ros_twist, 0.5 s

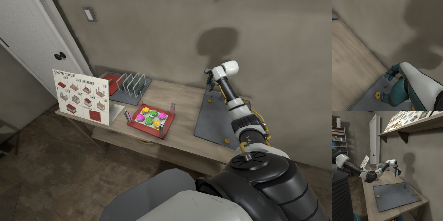R 507 -610 154, 1 0 -100, 87 -50 1, 42, tips 15 18 125, 24 75 126, 7 75 126, -10 40 66, -21 39 60. Base. Camera 75 -42 637, 58 -30 -76, -45 -89 1

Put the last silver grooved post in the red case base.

twist: {linear: {x: -0.045, y: -0.174, z: 0.001}, angular: {x: 0.00, y: 0.03, z: -0.37}}
gripper: {position: 0.042}
thumb: {thumb_x: 0.000, thumb_y: 0.000, thumb_z: 0.000}
index: {index_x: 0.000, index_y: 0.000, index_z: 0.000}
middle: {middle_x: 0.000, middle_y: 0.000, middle_z: 0.000}
ring: {ring_x: 0.000, ring_y: 0.000, ring_z: 0.000}
little: {little_x: 0.000, little_y: 0.000, little_z: 0.000}
cmd_vel: {linear: {x: 0.000, y: 0.000}, angular: {z: 0.000}}
